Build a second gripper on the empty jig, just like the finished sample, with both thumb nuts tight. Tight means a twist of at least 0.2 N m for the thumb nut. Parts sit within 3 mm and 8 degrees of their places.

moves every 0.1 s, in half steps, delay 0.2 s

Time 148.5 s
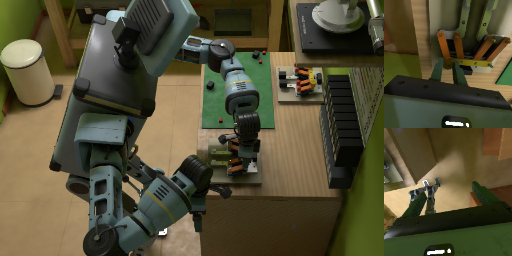C550 R489838450500600500494500400110e430799404 L530874522500600500529500596024e512811597

L500504500500612500500
L500504500500612500500
L500504500500612500500
L500504500500610500500
L500504500500610500500
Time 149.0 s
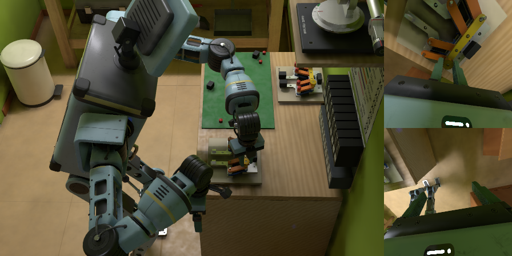C550 R489838450500600500494500400110e430799404 L530874522500600500597500522024e512810596

L500504500500612500500
L500504500500612500500
L500504500500612500500
L500504500500612500500
L500504500500612500500
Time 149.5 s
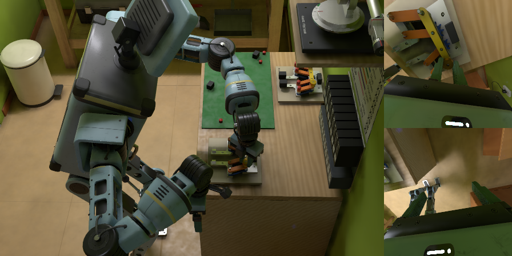C550 R489838450500600500494500400110e430799404 L530874522500600500568500427024e512809596

L500504500500612500500
L500504500500612500500
L500504500500612500500
L500504500500610500500
L500504500500610500500
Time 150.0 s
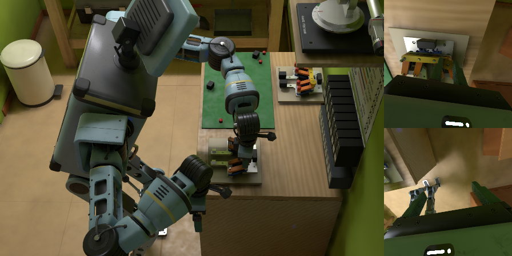C550 R489838450500600500494500400110e430799404 L530874522500600500471500404024e512808596

L500504500500604500515
L500504500500566500509
L502502499500524500500
hold
hold
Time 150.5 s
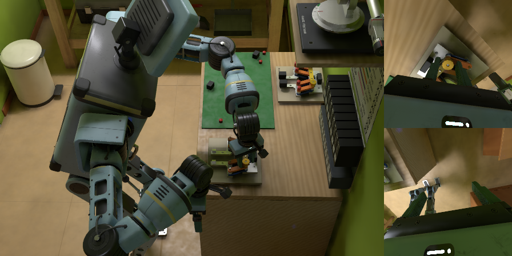C550 R489838450500600500494500400110e430799404 L530875522500600500408500461037e512808596

hold
L498500501500452500500
L498500501500406500500
L500498500500390500500e500496500
L502498499500390500500
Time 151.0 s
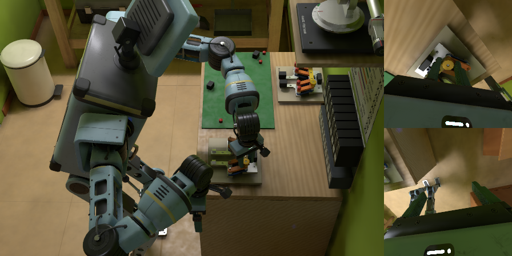C550 R489838450500600500494500400110e430799404 L530875522500600500417500444033e512808596

L502498499500390500500
L500500500500388500500
L500500500500388500500
L498500501500388500500
L498500501500388500500
